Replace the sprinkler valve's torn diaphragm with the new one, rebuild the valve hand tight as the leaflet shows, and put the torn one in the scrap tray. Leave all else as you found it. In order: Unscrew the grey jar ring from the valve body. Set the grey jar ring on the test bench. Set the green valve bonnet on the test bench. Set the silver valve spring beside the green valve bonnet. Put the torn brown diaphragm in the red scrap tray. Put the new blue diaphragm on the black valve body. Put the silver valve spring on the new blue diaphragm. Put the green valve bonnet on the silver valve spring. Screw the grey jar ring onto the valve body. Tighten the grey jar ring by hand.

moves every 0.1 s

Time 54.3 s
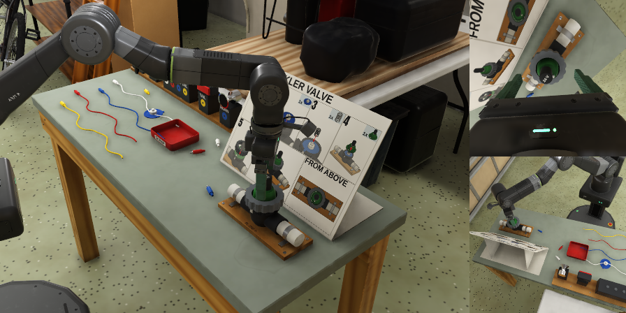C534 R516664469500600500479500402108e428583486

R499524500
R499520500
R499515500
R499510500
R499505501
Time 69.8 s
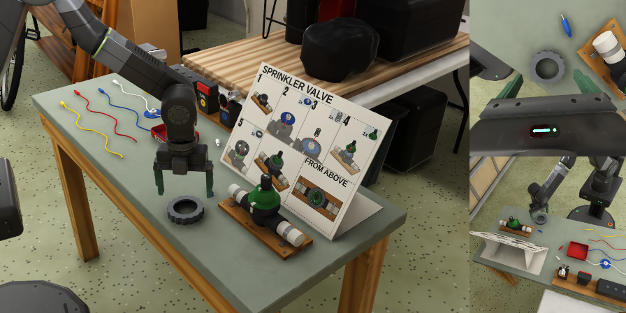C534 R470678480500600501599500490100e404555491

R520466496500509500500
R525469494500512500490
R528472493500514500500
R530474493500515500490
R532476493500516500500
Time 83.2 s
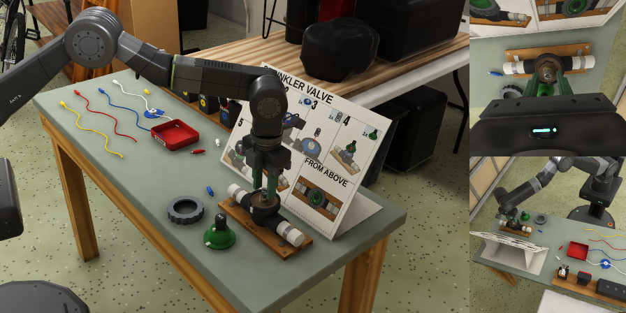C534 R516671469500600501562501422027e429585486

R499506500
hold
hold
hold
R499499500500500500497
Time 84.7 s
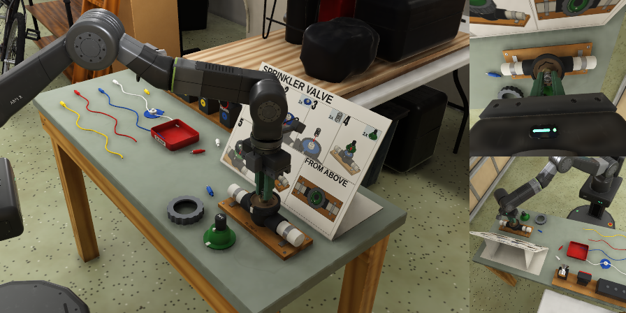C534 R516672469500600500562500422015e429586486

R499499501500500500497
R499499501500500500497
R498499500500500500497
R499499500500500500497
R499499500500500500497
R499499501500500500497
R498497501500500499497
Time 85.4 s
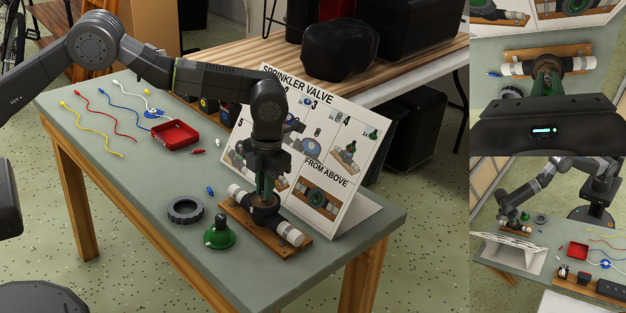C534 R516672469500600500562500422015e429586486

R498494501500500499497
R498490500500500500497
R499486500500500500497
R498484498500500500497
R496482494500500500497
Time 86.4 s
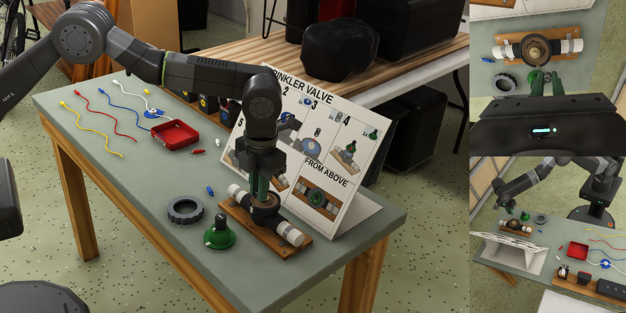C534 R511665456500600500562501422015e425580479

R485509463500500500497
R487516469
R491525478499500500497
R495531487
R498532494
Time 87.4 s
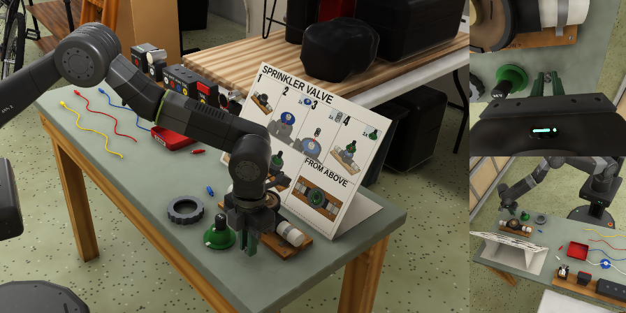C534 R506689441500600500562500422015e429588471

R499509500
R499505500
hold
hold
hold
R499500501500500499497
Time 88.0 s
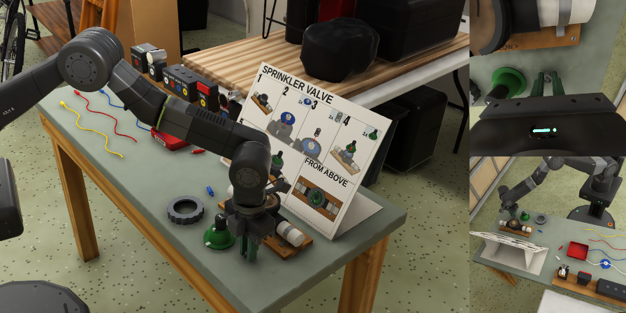C534 R506692441500600500562500422015e430590470

R499500501500500499497
R499501501
hold
R500501500500500500497
R500501500
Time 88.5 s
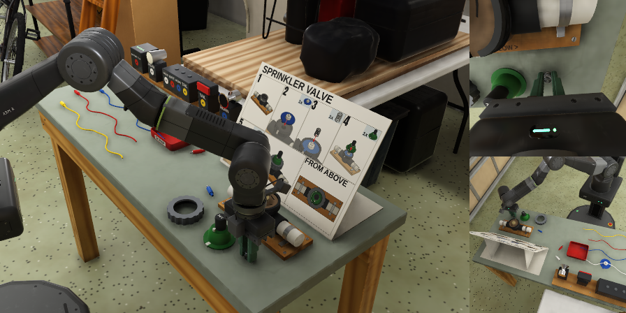C534 R506693441500600500562500422015e430590470

hold
hold
R499501500500500500518
hold
hold
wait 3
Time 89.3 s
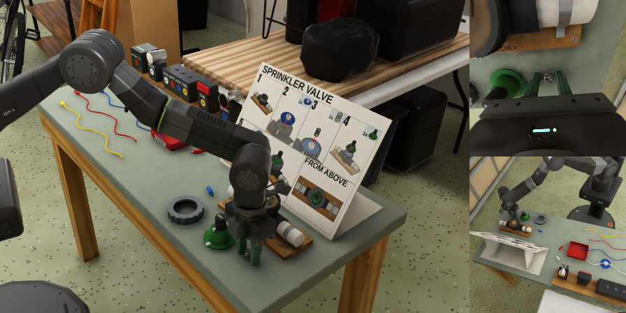C534 R507694441500600500562500422033e430591470

R499498501
hold
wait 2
R499495500
R499490500
R499485500
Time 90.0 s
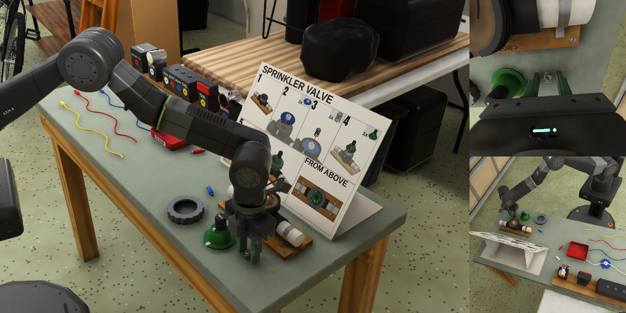C534 R507692441500600500562500422033e430590470

R498482500
R498477500
R499472500
R499468501
R499466503
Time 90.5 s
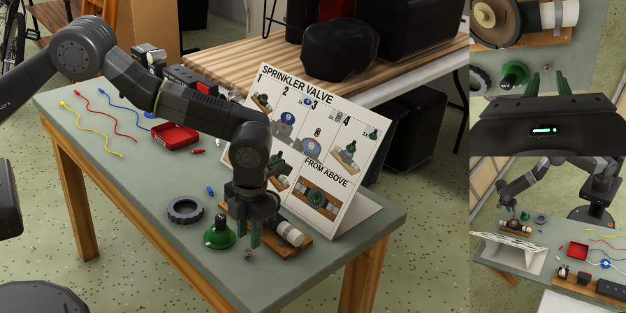C534 R507679441500600500562500422033e426584471

R501467511
R505471521
R508480530
R510489534
R511494534
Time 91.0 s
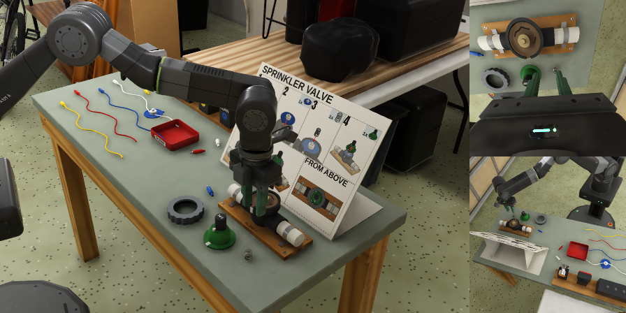C534 R510667452500600500562500422033e425580477

R511496532
R509497530
R508498526
R506503520
R503509514
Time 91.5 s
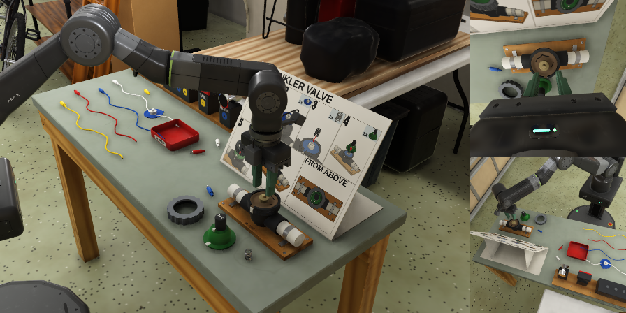C534 R516667467500600500562500422033e428584485

R501511507
R499508503
R499504501
hold
hold
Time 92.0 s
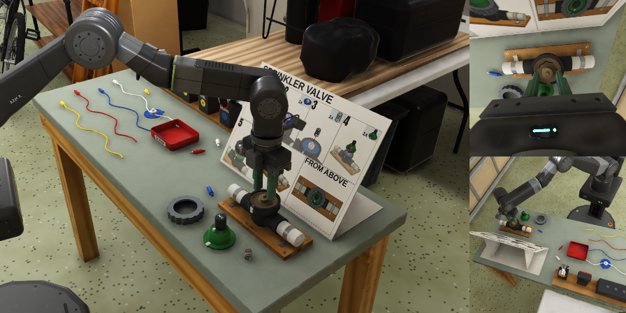C534 R516671469500600500562500422033e429585486

hold
R498500500
R498502500
R498504501
R499506502
R499506502
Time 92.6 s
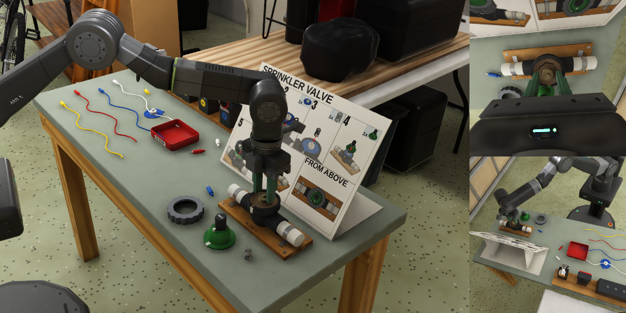C534 R516673469500600500562500422033e429586486

R499506501
R498505501
R498504501
hold
R499500500
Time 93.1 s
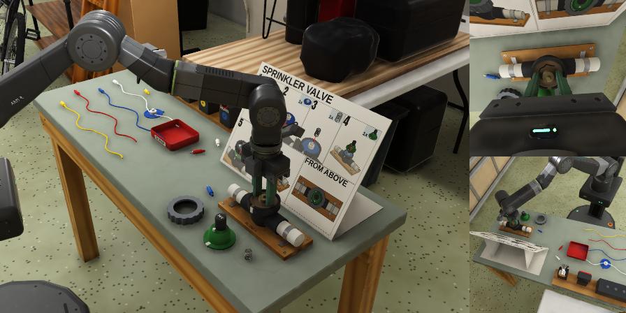C534 R516676469500600500562500422033e429587486

R499499500500500500494
hold
hold
R499499500500500500494
hold
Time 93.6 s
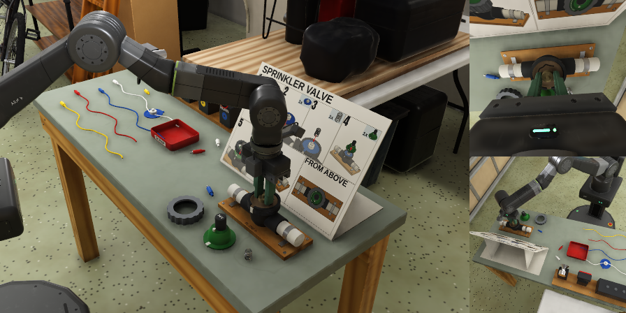C534 R516676469500600500562500422023e430587486

R499499501500500500494
hold
R498499501500500500494
hold
hold
R499498500
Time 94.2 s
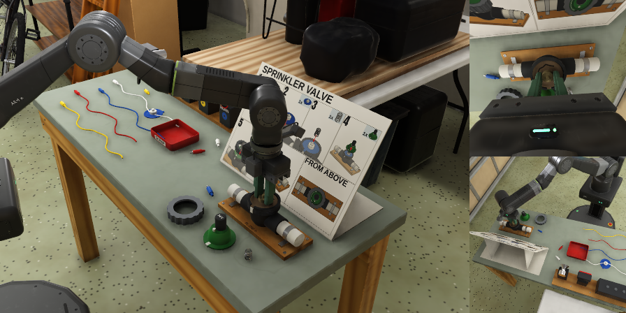C534 R516676469500600500562500422023e430587486

hold
R499496500
R499495500
R499493500
R498493500
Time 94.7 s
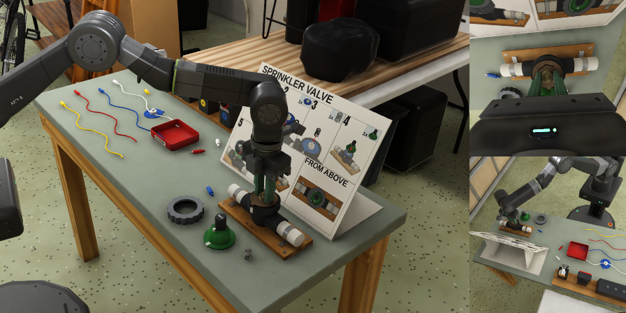C534 R516674469500600500562501422023e429587486

R498494500
hold
hold
hold
R499495501
R499490501
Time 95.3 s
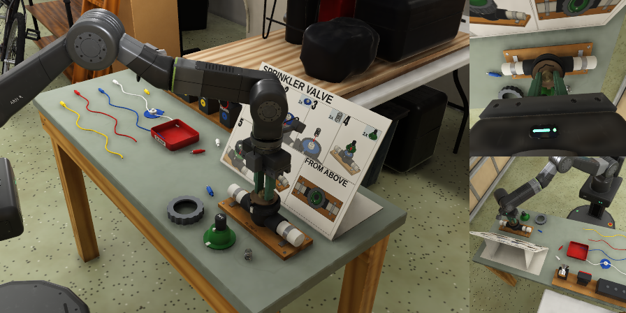C534 R516672469500600500562501422023e429586486

R499485501
R497482503500499499500
R494481508500496499500
R489483515500493500500
R485490522500490500500
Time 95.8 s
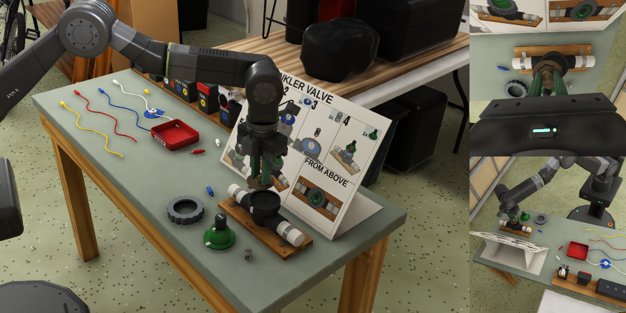C534 R513664473500600500568500427023e426580488

R482497528500486500500
R479501531500484500500
R478502533500483500500
R478501533500483500500
R478501533500483500500
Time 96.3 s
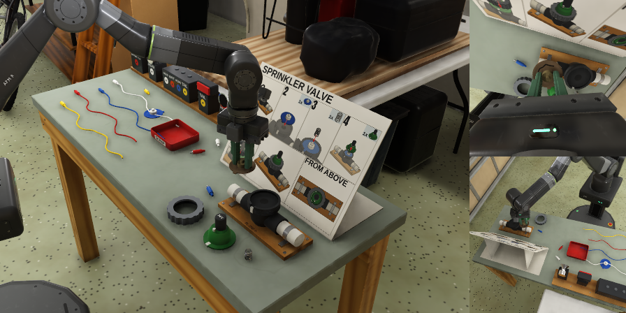C534 R503664490500600500587500450023e418570496

R478501534500483500500
R478501534500483500500
R478501534500482500500
R477501534500482500500
R476502534500483501500
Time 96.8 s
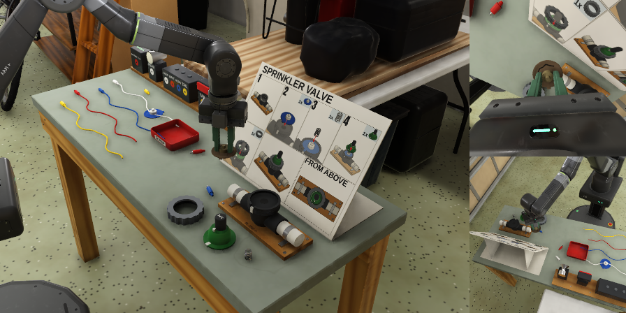C534 R491666508500600500598500481023e411563504

R477502534500483500500
R477503534500483500500
R478503535500483500500
R478502534501483500500
R477502534501483500500
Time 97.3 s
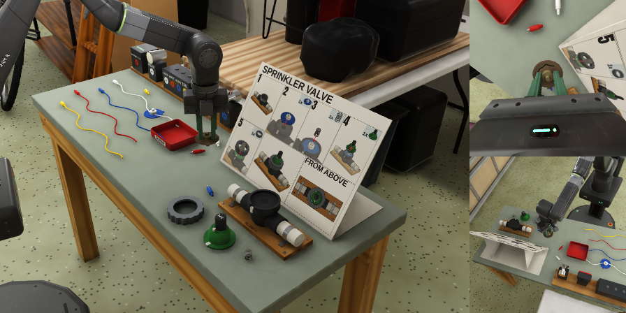C534 R480668527500600500599500512023e404559513

R477502533500483500500
R478503533500482500500
R478503534500482500500
R478503534500483500500
R478503534500483500500
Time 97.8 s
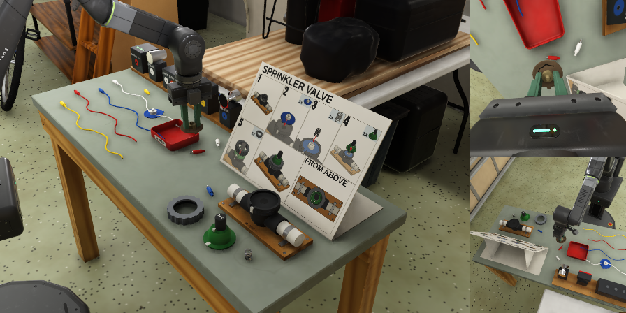C534 R468670545500600500590500543023e397557522

R478503533501483500500
R478502532501483500500
R478502531500483500500
R479505531500483500500
R481511530500484500500
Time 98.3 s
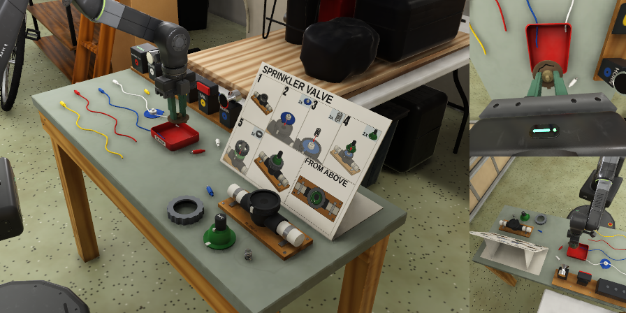C534 R457672562500600500572500570023e391556530

R487520521501487500500
R493528511501490500500
R497529503500494500500
R497526501500496500500
R498521500500497500500
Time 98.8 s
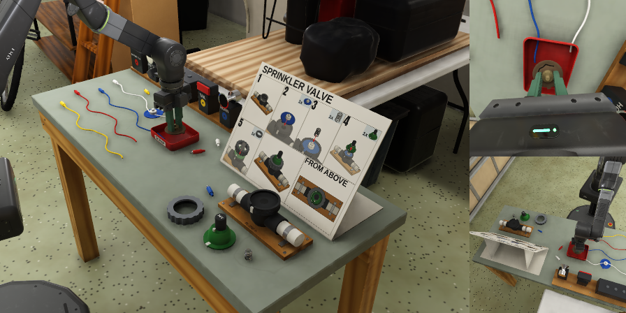C534 R454686567500600500561500579023e394563537

R499517499500498500500
R499512499
R499509499501499500500
hold
hold
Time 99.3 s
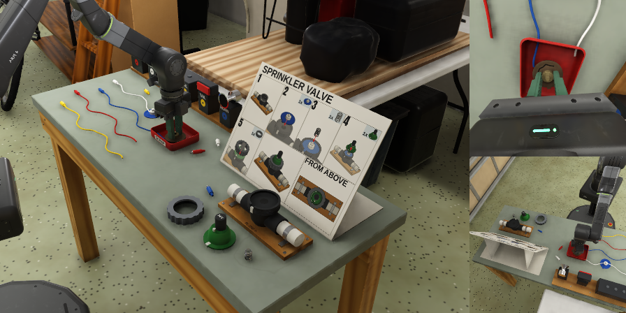C534 R454691567500600501560500580023e396566539

hold
hold
hold
R500499499
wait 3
R500501499
hold
R500502499
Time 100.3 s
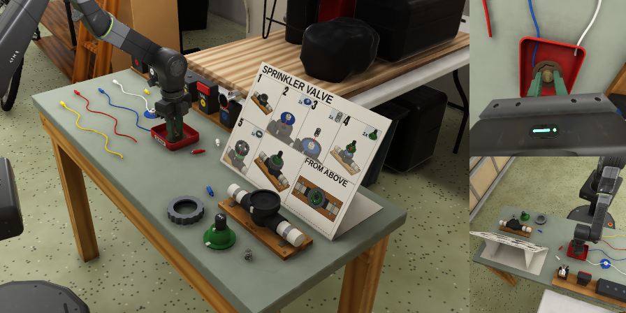C534 R455692567500600501560500580023e397566539

hold
hold
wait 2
R499500499500500500515
hold
hold
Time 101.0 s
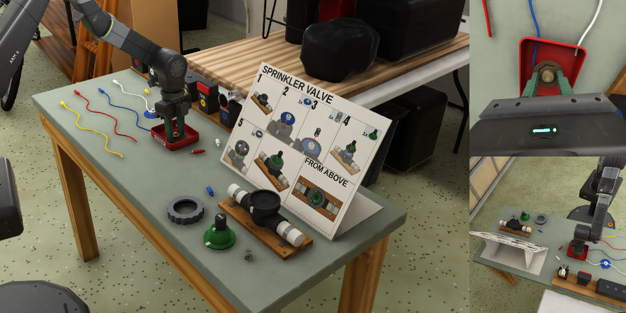C534 R455692567500600500560500580037e397566539

R500500500
hold
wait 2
R499495499
R499490499
R499484499
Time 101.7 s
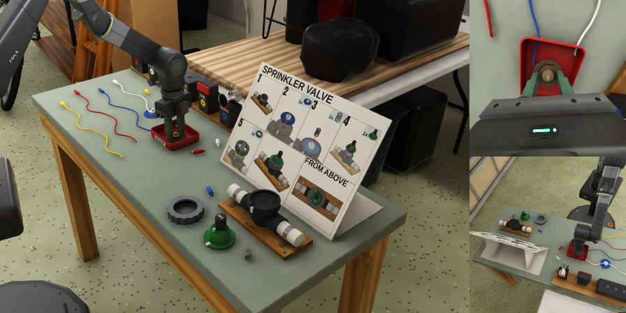C534 R455691567500600500560500580038e396566539

R499479499
R498474501500498500500
R496472505500495500500
R491477513500490500500
R486485521500485500500
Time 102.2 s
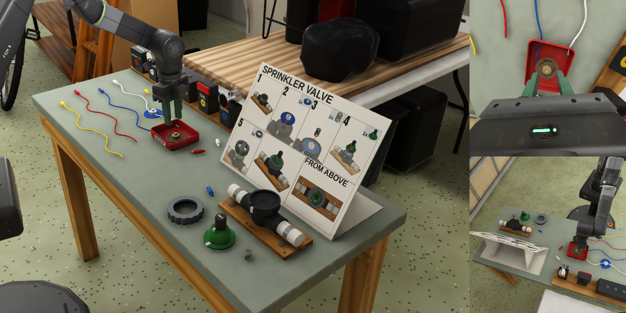C534 R453678570500600501553499585038e390559536

R484494526500482500500
R484499527500481500500
R484501526500481500500
R484501526500481500500
R485501526500481500500
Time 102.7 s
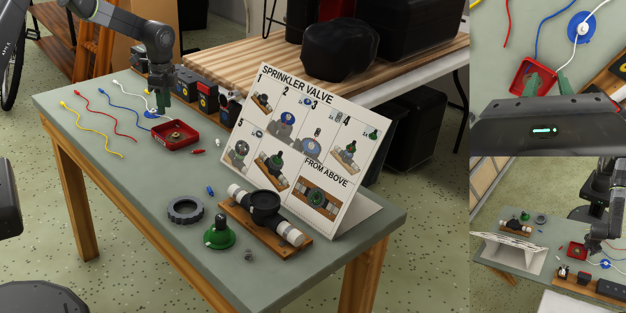C534 R445677584500600500521500598038e385560543

R485500526500481500500
R485500526501482500500
R485500525501482500500
R485500526500482500500
R485500526500482500500
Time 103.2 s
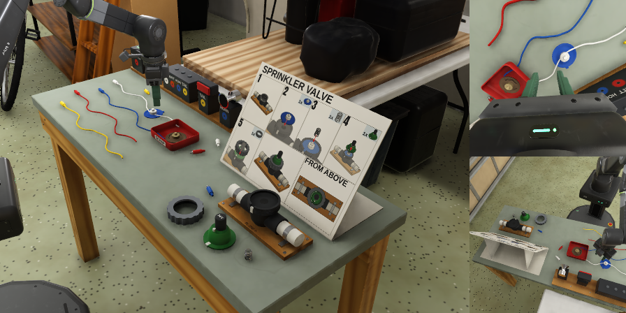C534 R437678598500600500487500599038e381563550

R487503523501484500500
R490507517501486500500
R494513510500490500500
R496516505500493500500
R498514501
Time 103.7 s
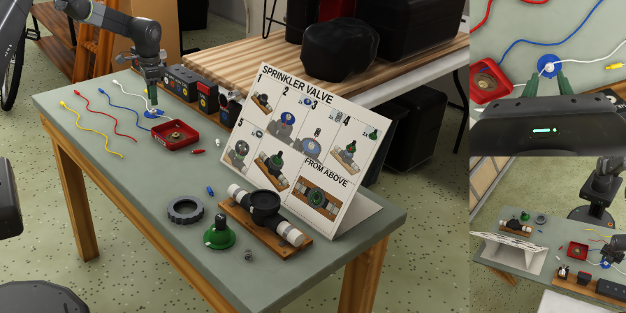C534 R433683607500600500465500594038e379568556

R499510499501498500500
R499504498
hold
hold
hold
R500501499
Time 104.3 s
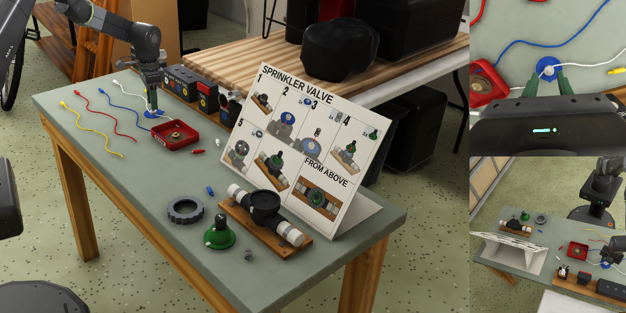C534 R432686607500600501463499593038e380569557

R499504500500500500503
R499506500
R499506499500501500497
R499507499
R499507499500500500496
